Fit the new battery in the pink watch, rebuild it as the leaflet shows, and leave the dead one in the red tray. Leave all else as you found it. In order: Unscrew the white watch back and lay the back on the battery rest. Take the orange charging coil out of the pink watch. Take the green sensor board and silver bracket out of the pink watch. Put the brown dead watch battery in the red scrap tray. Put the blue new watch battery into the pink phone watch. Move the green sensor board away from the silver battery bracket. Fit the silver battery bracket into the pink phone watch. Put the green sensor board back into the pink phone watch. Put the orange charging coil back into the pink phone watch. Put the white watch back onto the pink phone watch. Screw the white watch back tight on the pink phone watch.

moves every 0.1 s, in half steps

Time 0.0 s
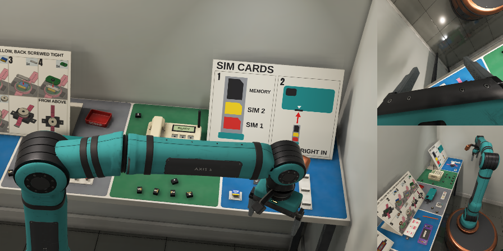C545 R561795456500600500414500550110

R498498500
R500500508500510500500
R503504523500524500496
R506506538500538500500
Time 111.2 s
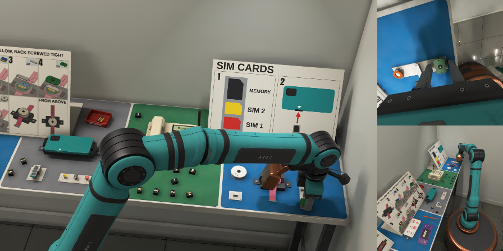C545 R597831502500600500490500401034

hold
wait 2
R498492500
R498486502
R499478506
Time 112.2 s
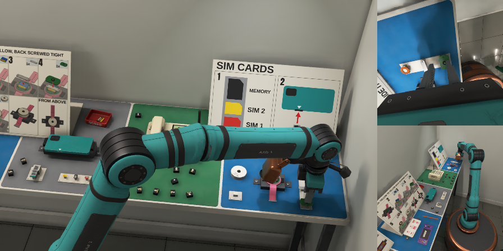C545 R597827506500600500490500400029

R501496548500500500497
R502502544
R502506537500500500497
R501510525
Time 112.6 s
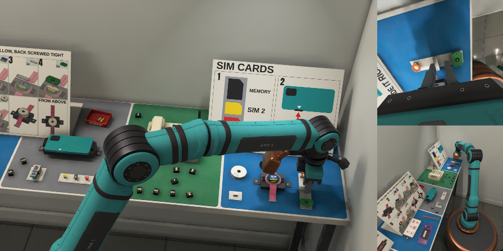C545 R598827514500600500490500401023

R499510514
R499506506
hold
hold
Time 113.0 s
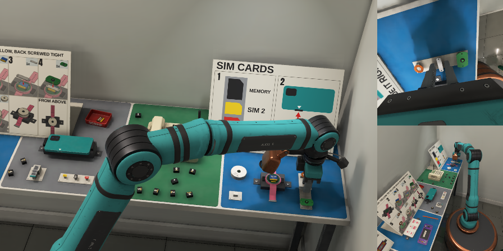C545 R598829516500600500490500401023

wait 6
R496500499500500498497
R496504499
R496504501500500500497
R498502502
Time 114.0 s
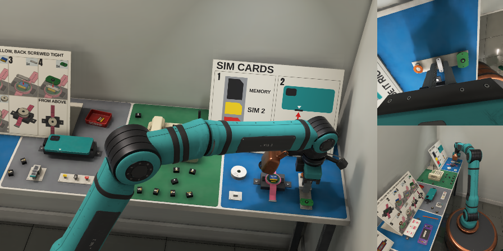C545 R598830516500600500490500401018

hold
R498498500
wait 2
R498496500500500498503
hold
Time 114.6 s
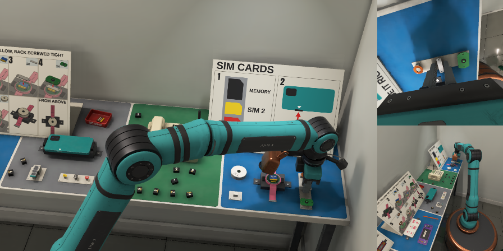C545 R598830516500600500490500401021

R498496500500500500497
hold
hold
R496498499500500500497
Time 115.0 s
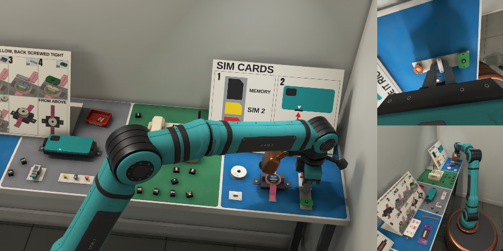C545 R598830516500600500490500401018

hold
R496496499500500498497
hold
R498496500500500500497
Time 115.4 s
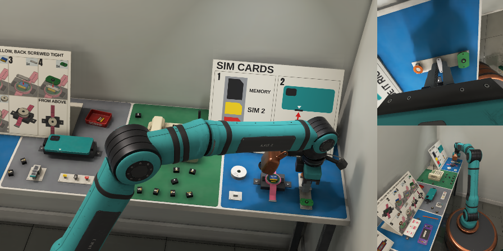C545 R598830516500600500490500401012

hold
hold
hold
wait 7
R498490498500500498497
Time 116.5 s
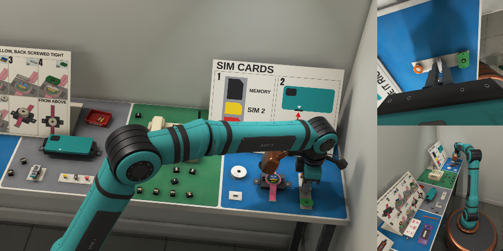C545 R598830516500600500490500401011

R496484499
R494474501
R487468503
R476466507
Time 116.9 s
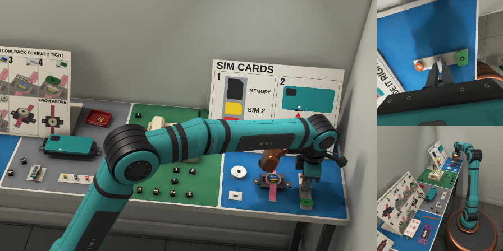C545 R598828516501600500490500401010

R463466510
R447472515
R436478518500502500500
R430486521
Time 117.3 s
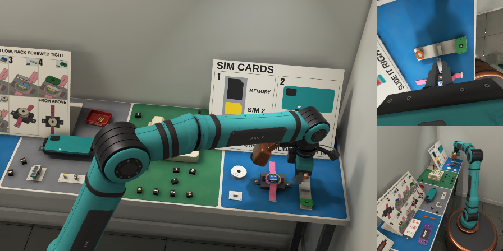C545 R590823519501600500490500401010

R429492523
R434496520
R441498517
R450502511
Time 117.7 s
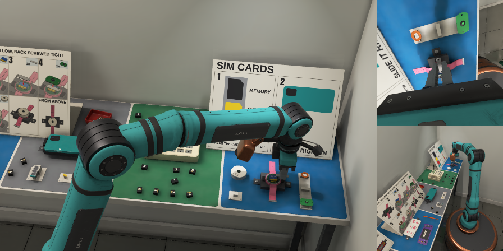C545 R579822522501600500489500401010

R460508511
R474512506
R485512503
R494508501
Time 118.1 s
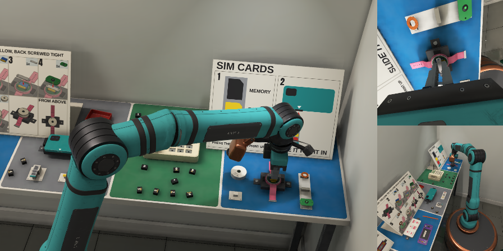C545 R574824523501600500489500401010

R498502500
hold
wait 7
R496498499
R496498501500498500500
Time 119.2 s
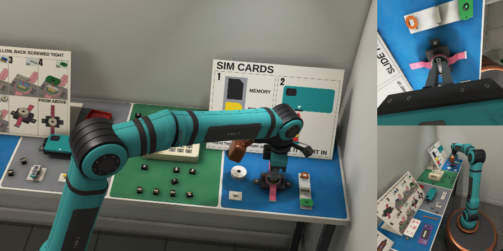C545 R574825523500600500489500401010

R496500501
hold
R498500500
R498500500
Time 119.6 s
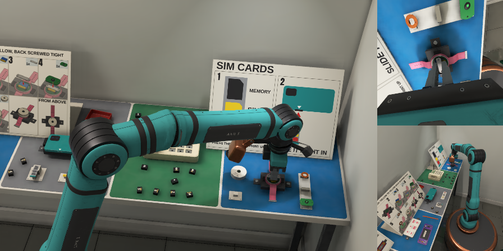C545 R573826524500600500490500401010

R498502500
hold
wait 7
R498498500500500500497
R498500500500500500497
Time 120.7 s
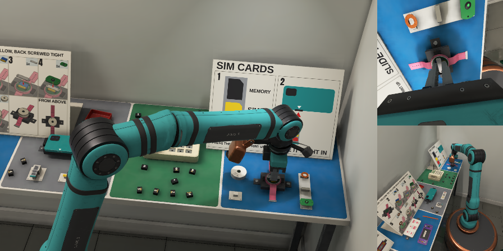C545 R574826524500600500490500401010

R498500500500500500497
R498500498500500500497
R498500498500500500497
R498502498500500500497
R498504500
R496506499
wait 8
R496502499
R496500499
R496498499
R496496499
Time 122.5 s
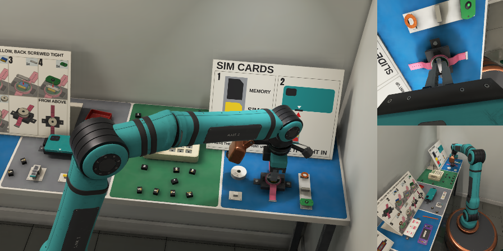C545 R573827524500600500490500401010

hold
R498496500500500500497
R498496500500500500497
R498496500500500500497
R498496500500500500497
R498496500500500500497
R498496500500500500497
R498496500500500500497
R496496499500500498497
R496496499500500498497
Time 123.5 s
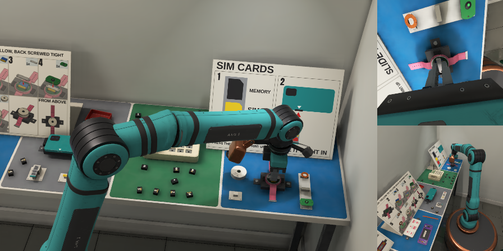C545 R573826524500600500490500401010

R496496499500500500497
hold
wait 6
R498496500
R498494500
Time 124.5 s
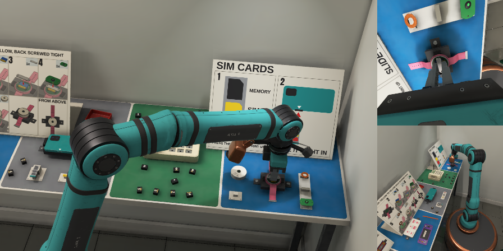C545 R573826524500600500490500401010

R498492500
hold
hold
R498498498
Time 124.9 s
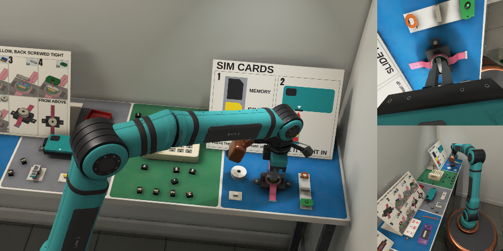C545 R573826524500600500490500401010

R498500500
R498502500
R498504500
hold
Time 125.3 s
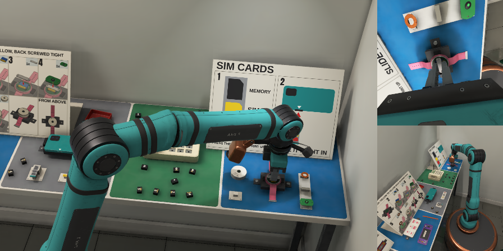C545 R574826524500600500490500401010

R498502500
R498504500
hold
R498506500500500500497
R498506500500500500497
R498506500500500500497
R498506500500500500497
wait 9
R498504500500500500507
R498502500
R498500500
R498498500500500500514
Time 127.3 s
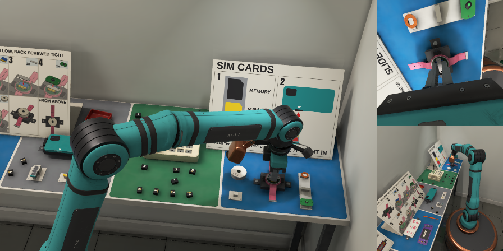C545 R574827524500600500490500401010

R498498500500500500508
R498498500500500500497
hold
hold
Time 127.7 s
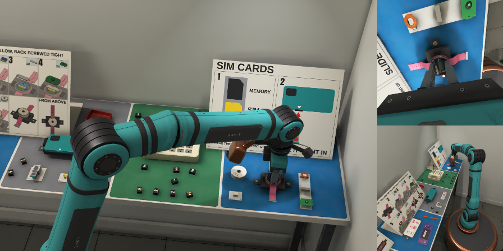C545 R574827524500600500490500401024

hold
hold
R496496499500500498497
hold
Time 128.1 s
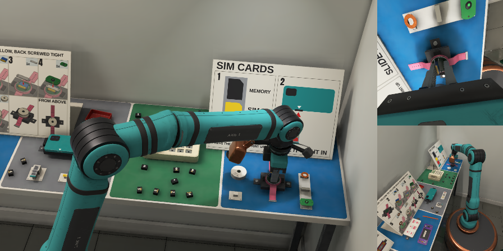C545 R574827524500600500490500401018

hold
R498498500
hold
hold
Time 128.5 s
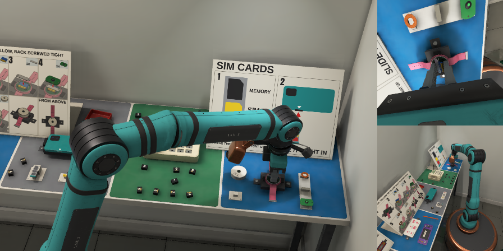C545 R574827524500600500490500401018

hold
hold
R498494500
R498492500500500500516
R498488500
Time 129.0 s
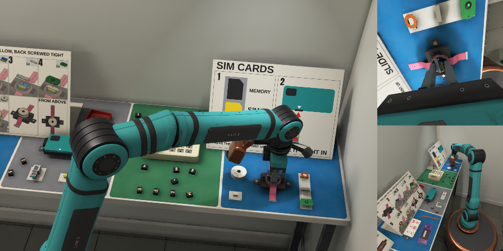C545 R574827524500600500490500401022

R498488500
R498488500
hold
hold
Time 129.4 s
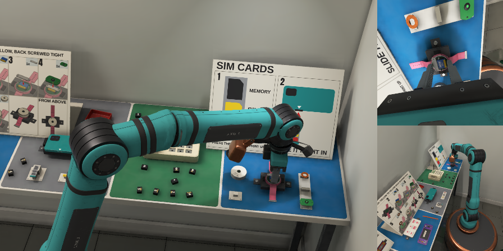C545 R574825524500600500490500401034

hold
hold
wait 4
R496496499500516500504
R498496500500532500507
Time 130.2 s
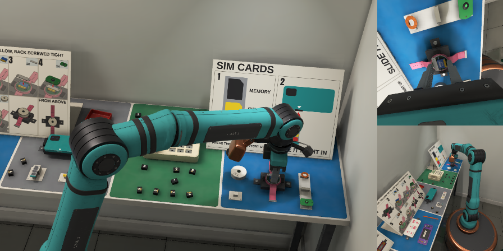C545 R574825524500600500488500401034

R498494502500544500500
R498494502500548500504
R498494502500548500500
R498494502500548500503
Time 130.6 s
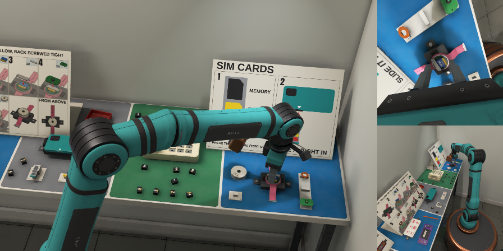C545 R574824524500600500458500409048

R499494504500546500500
R499494504500546500504
R499494504500546498500
R497496503500548498500
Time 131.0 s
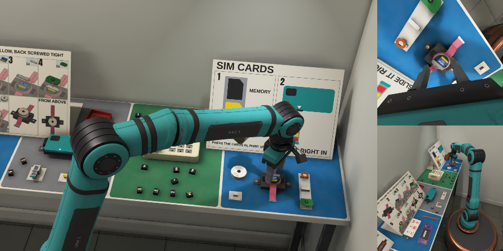C545 R574824525500600500435500424052

R497496503502548498500
R497496503502548500500
R499496504500546500500
R499498504500546500500
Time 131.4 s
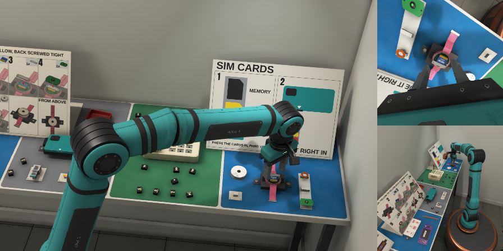C545 R574824526500600500416500446052

R499498504500546500500
R497498503500546500500
R497498503500546500500
R499498504500548498500
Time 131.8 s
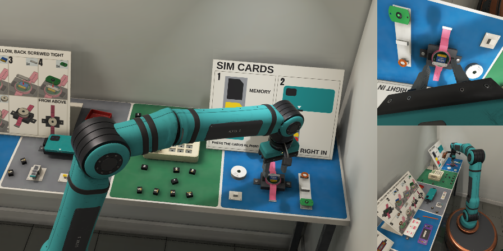C545 R574824526500600500405500468052

R500498502500548498500
R498498502500548498500
R498500502500546500500
R498500502500544500500
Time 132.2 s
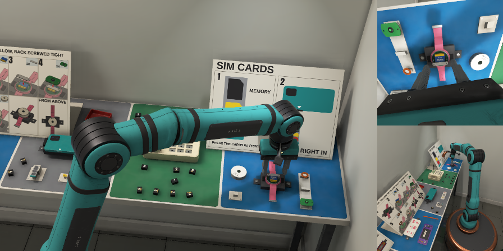C545 R574825527500600500400500500052

R498504500500530500500
R498504500
R498506500
R498504500
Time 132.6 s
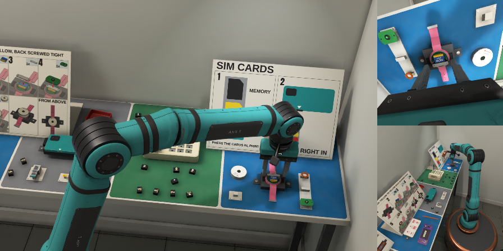C545 R575826527500600500401500510052

hold
hold
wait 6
R496500499500502500497
R496502499
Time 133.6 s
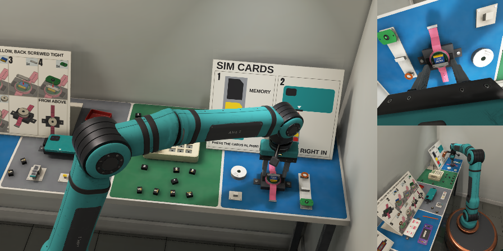C545 R574826527500600500401500510049

R496504499
R498504500500500500497
hold
hold
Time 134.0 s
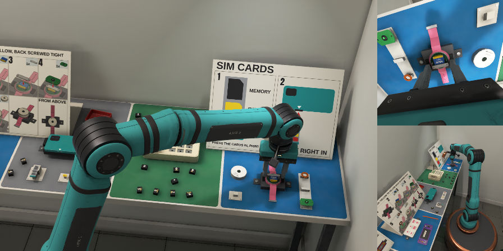C545 R574828527500600500401500511046

hold
R498496500500500498497
R498496500500500498508
R496496499500500500497
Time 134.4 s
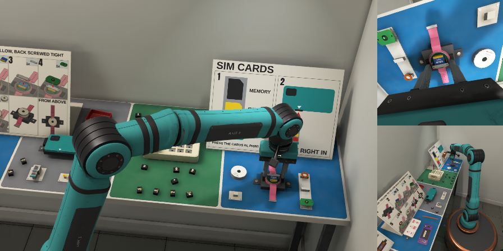C545 R575827527500600500401500511044

hold
R498498500500500500497
hold
hold
R498496500500500500496
R498496500500500500508
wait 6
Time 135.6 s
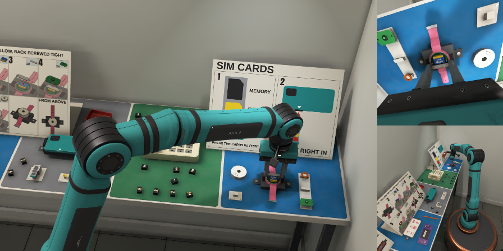C545 R574827527500600500401500511040

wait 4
R496494499
R496488499
R498484500
R500480498
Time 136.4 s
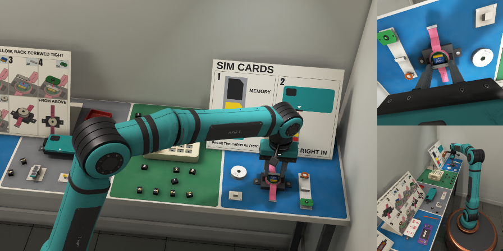C545 R574826527500600500401500511040

R505478497
R514480491
R528486484
R544492477
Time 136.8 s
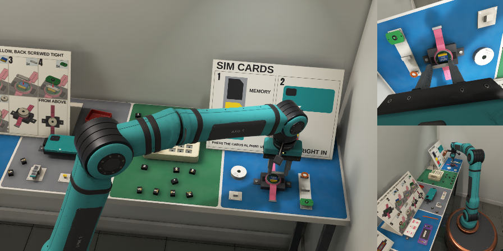C545 R578823525500600500401500510040

R554496471
R560498471
R560498471
R562502471
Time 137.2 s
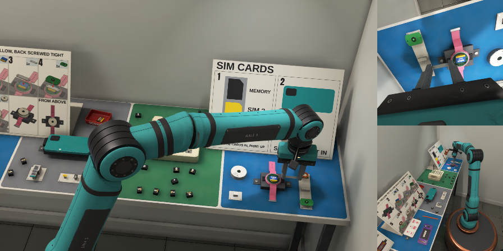C545 R588823520500600500401500511040

R560510471
R551516475
R540522478
R524520487
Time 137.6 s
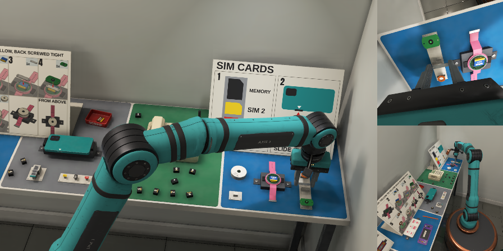C545 R597826517500600500401500511040

R512520494
R503512497
hold
hold
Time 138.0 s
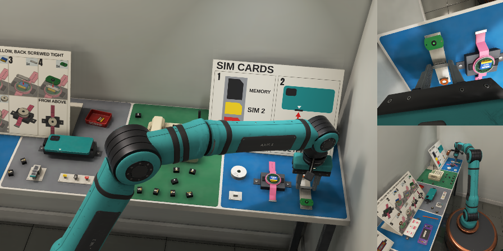C545 R598829516500600500401500511040

R498496500
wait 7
R498500500
R500504500
hold
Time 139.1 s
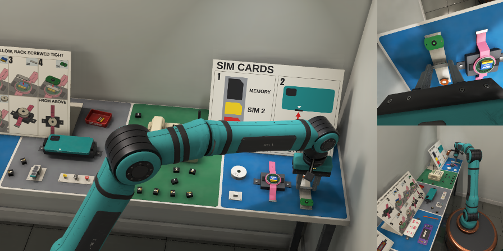C545 R599830516500600500401500511040

R498504500
hold
hold
R498498502
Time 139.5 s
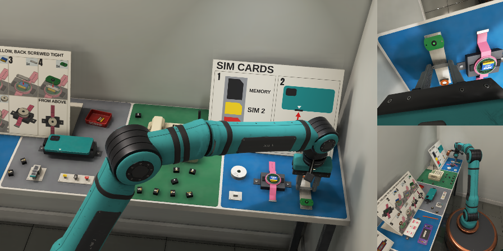C545 R599830516500600500401500511040

R498498502500500500515
R498498502500500500509
hold
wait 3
R498494498
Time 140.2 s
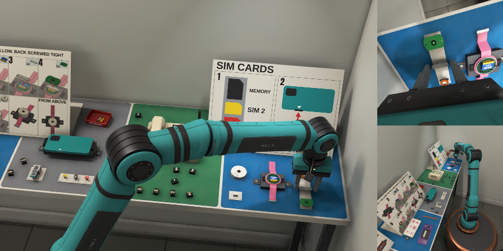C545 R599831516500600500401500511049

R498490498
R498486500
R498482500500498498497
R494482501500492500508
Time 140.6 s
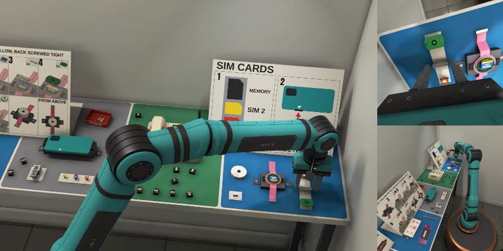C545 R599829516500600500401500510045

R492480500500482500497
R487478503500472500500
R485476505500462500497
R480478506500456500500
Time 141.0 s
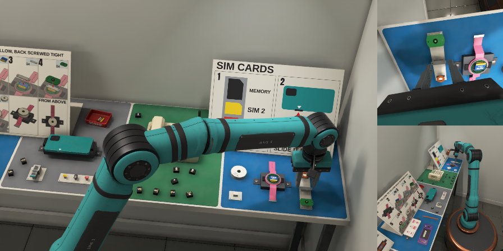C545 R597826516500600500400500496039

R478482507500452500497
R476486507500452500500
R473488508500452500500
R472490508500454500500
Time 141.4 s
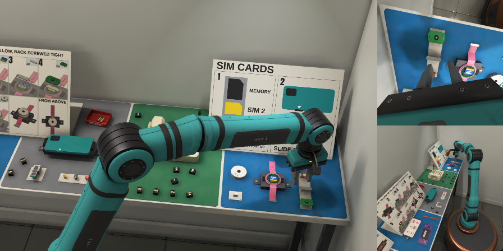C545 R594824518500600500405500468036

R469490509500454500500
R469492509500454500500
R469492509500452500500
R469494509500452500500
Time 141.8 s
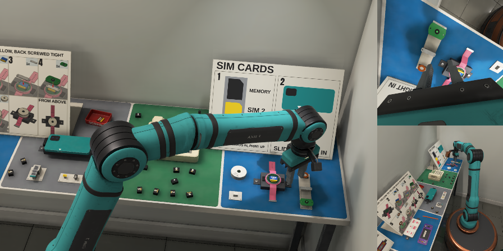C545 R589823519500600500418500442036

R470494507500452500500
R470496507500454500500
R470498507500454500500
R469498509500454500500
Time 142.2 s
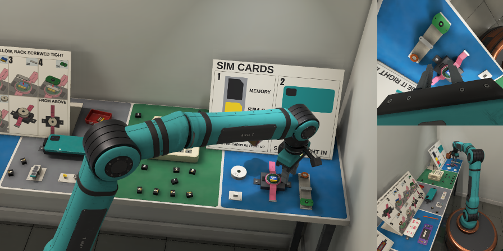C545 R584823521501600500435500424036

R467498509500452502500
R467498509500452502500
R470500507500452500500
R470502507500454500500
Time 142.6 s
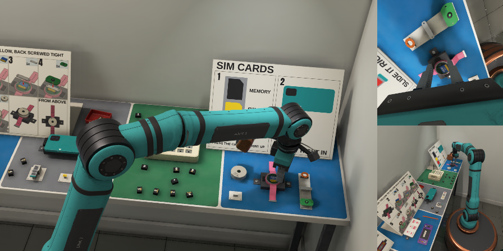C545 R579823522500600500459500409036

R470506507500456500500
R474510506500462500500
R478514505500470500500
R487512501500482500500
